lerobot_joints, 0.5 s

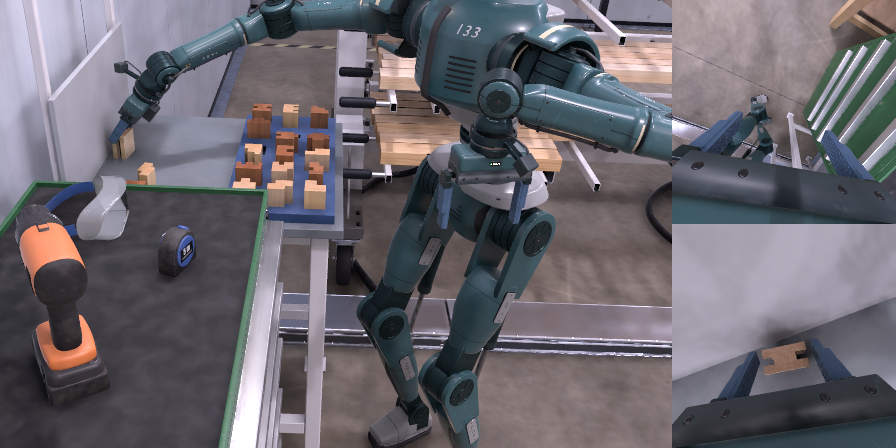R joints 72 57 -91 54 -117 46 52, 598 -596 62, 44 -37 -82, -65 -76 0, 72. L joints 111 88 -98 133 -81 98 -65, 300 340 233, 0 0 -100, 94 -34 0, 110. Torso joints 461. Base. Camera 1047 1070 825, -47 -72 -52, -85 52 4
{"right_j1.pos": 71.8, "right_j2.pos": 57.4, "right_j3.pos": -90.7, "right_j4.pos": 53.8, "right_j5.pos": -117.2, "right_j6.pos": 45.7, "right_j7.pos": 52.3, "right_grip.pos": 65, "left_j1.pos": 110.9, "left_j2.pos": 88.1, "left_j3.pos": -98.4, "left_j4.pos": 133.1, "left_j5.pos": -80.9, "left_j6.pos": 98.5, "left_j7.pos": -64.5, "left_grip.pos": 100, "t1.pos": 460.5, "forward.pos": 0.0, "left.pos": 0.0, "turn_left.pos": 0.0}

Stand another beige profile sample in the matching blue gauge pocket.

{"right_j1.pos": 69.5, "right_j2.pos": 55.5, "right_j3.pos": -90.8, "right_j4.pos": 50.9, "right_j5.pos": -117.1, "right_j6.pos": 43.1, "right_j7.pos": 52.6, "right_grip.pos": 65, "left_j1.pos": 110.9, "left_j2.pos": 88.1, "left_j3.pos": -98.4, "left_j4.pos": 133.1, "left_j5.pos": -80.9, "left_j6.pos": 98.5, "left_j7.pos": -64.5, "left_grip.pos": 100, "t1.pos": 460.6, "forward.pos": 0.0, "left.pos": -0.1, "turn_left.pos": 0.0}
